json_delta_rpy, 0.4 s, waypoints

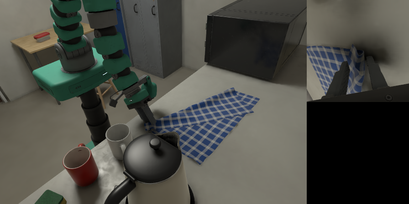R 553 -30 926, 57 -1 -82, -82 0 -57, 32. Camera 974 -391 1438, -58 54 -61, 73 68 -10

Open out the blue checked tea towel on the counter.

{"arm": {"position": {"x": -10.3, "y": 2.3, "z": 19.2}}}
